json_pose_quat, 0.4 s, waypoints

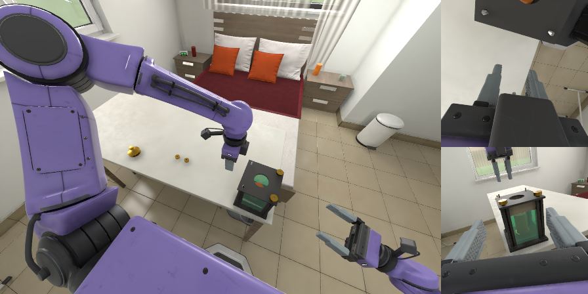R 356 -227 189, 28 96 4, 96 -28 0, 94. L 414 114 234, 0 1 -100, -100 -6 0, 40. Base. Camera 120 30 690, 58 25 -77, 40 -92 0
{"right": {"position": [0.356, -0.227, 0.189], "rotation": [0.433, -0.554, -0.418, -0.575], "gripper": 0.094}, "left": {"position": [0.414, 0.114, 0.234], "rotation": [0.004, -0.729, 0.685, 0.004], "gripper": 0.040}, "base": [0.000, 0.000, 0.000]}

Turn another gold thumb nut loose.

{"right": {"position": [0.356, -0.228, 0.189]}, "left": {"position": [0.382, 0.002, 0.232], "rotation": [-0.001, -0.547, 0.837, 0.003]}}
